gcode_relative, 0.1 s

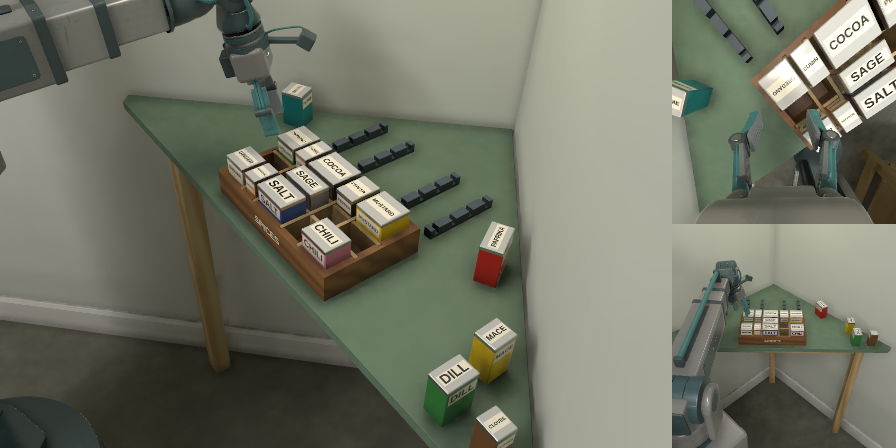R 546 368 117, 24 -1 -97, 13 -99 4, 57. Camera 782 -543 711, -11 74 -66, 99 14 0

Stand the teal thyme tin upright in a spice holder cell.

G91 G1 X0.1 Y7.9 Z0.5 A-0.1 B0.3 C4.1 S57.0
